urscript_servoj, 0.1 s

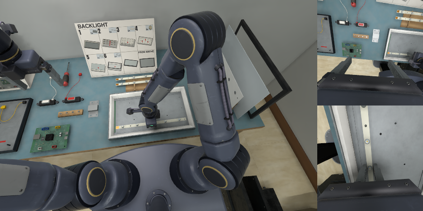R joints -35 54 -3 121 -41 22 -16, 319 -12 21, 0 0 -100, 100 -1 0, 21. L joints 2 3 -5 94 -20 81 -4, 388 340 334, 0 0 -100, 0 -100 0, 110. Torso joints 541. Base. Head -8 62. Camera 36 -8 736, 47 -7 -88, -15 -99 0
servoj([-0.6066, 0.9343, -0.0527, 2.1048, -0.7211, 0.3860, -0.2811]) # right
rq_move(207) # right
servoj([0.0313, 0.0575, -0.0881, 1.6424, -0.3472, 1.4089, -0.0683]) # left
rq_move(0) # left
set_torso([0.541])
set_base([0.000, 0.000, 0.0000])
set_head([-0.1483, 1.0792])

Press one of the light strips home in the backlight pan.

servoj([-0.6067, 0.9364, -0.0533, 2.1044, -0.7212, 0.3852, -0.2809]) # right
rq_move(214) # right
servoj([0.0316, 0.0576, -0.0883, 1.6438, -0.3473, 1.4077, -0.0683]) # left
set_base([0.000, 0.000, -0.0001])
